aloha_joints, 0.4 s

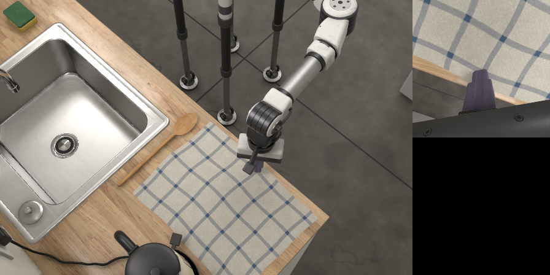R joints 26 96 92 60 87 85 -30, 630 -567 948, 8 -11 -99, -82 -57 0, 0. Torso joints 640. Camera 913 -970 2177, -33 27 -90, 71 70 -4
[0.447, 1.680, 1.611, 1.040, 1.524, 1.476, -0.522, 0.00, 0.640]

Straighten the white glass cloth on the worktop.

[0.466, 1.673, 1.615, 1.019, 1.528, 1.470, -0.520, 0.00, 0.640]
